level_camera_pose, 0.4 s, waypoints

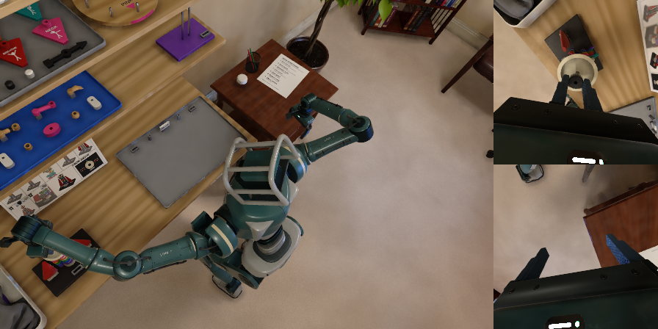R 469 1480 1000, 0 100 0, -62 0 79, 110. L -479 1303 314, 0 100 0, -6 0 100, 26. Base. Camera 1553, 13 88 46, 99 -15 0
R617870500500600500438500579110 L380826329500600500494500600026 B500500500

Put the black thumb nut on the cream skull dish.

L379827329498600500494500600000
